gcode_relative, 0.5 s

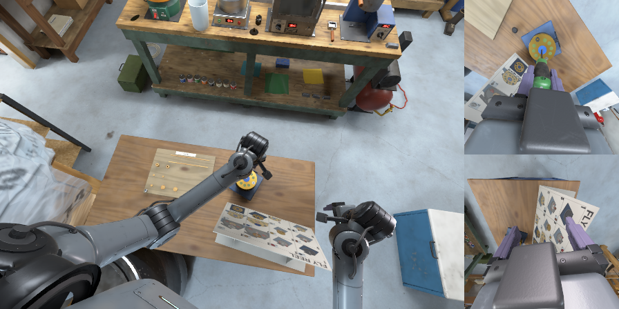R 401 -246 327, 0 0 -100, -86 -51 0, 94. L 477 94 257, 0 1 -100, 77 -63 -1, 32. Base. Camera 210 27 1041, 33 18 -93, 47 -88 0

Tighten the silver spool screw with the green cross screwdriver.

T2 G91 G1 X-0.5 Y-2.6 Z-5.3 A0.0 B0.0 C0.0 S25.6
